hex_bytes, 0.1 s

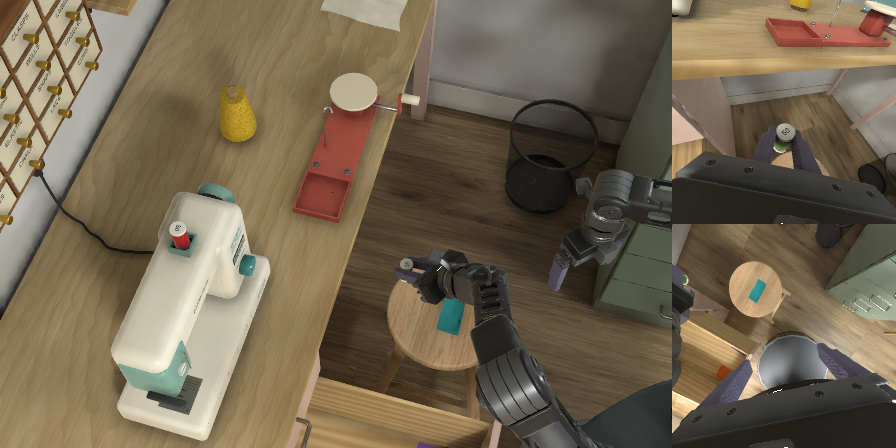R 431 1518 798, 0 100 0, 88 0 48, 110. L 114 1664 881, -53 67 52, 71 0 71, 26. Camera 2458, -2 86 51, 100 2 0

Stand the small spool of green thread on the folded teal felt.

80080080080080080000071E8938937E67FE819D05
